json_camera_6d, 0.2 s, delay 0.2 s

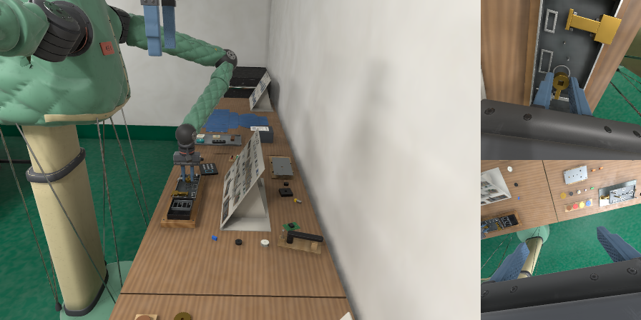R -137 -205 560, -3 90 43, 0 43 -90, 110. L -233 81 1409, -3 91 42, -100 -2 -2, 25. Base. Camera 745, 3 -91 -42
{"right": {"position": [-0.137, -0.205, 0.560], "rotation": [0.999, 0.030, 0.016, 0.002, 0.426, -0.905], "gripper": 0.110}, "left": {"position": [-0.233, 0.081, 1.409], "rotation": [0.008, 0.424, -0.906, -1.000, -0.024, -0.020], "gripper": 0.025}, "base": [0.000, 0.000, 0.000]}

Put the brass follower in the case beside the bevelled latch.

{"right": {"position": [-0.137, -0.205, 0.560], "rotation": [0.999, 0.031, 0.016, 0.001, 0.426, -0.904], "gripper": 0.110}, "left": {"position": [-0.234, 0.096, 1.413], "rotation": [0.008, 0.429, -0.903, -0.997, 0.070, 0.025], "gripper": 0.000}, "base": [0.000, 0.000, 0.000]}
